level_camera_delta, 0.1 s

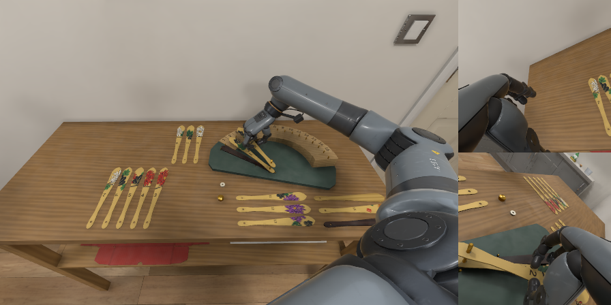R 94 515 532, 0 100 0, -96 0 -29, 6, tips 17 30 108, 25 60 109, 6 45 66, -13 42 59. L -487 274 206, 0 100 0, 42 0 -91, 96, tips 17 13 122, 29 -106 123, 6 -107 125, -18 -107 121. Base. Head -25 46. Camera 569, 0 72 70, 100 0 0

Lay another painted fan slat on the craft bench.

R500494500500500500494t501504499i500496498m500500500r500500500 L500500500 B500500500
